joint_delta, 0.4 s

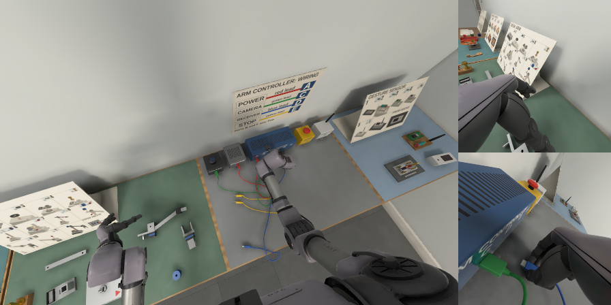R joints 5 4 76 -35 -82 95, 425 -410 818, 1 -3 -100, 1 -100 3, 12, tips 14 32 124, 21 58 125, 5 58 125, -11 40 61, -27 38 56. L joints -28 19 132 -13 -70 103, 367 370 993, 54 -29 -79, -28 -95 15, 96, tips 15 12 123, 26 -105 124, 5 -106 125, -16 -106 122, -40 -102 103. Torso joints 565. Base. Head -18 65. Camera 218 -19 1656, 40 -13 -91, -31 -95 0

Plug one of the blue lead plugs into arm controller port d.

R499501519500486490489t503524491i499488495m500491495r500501495l500501497 Lt500500500 B500500500
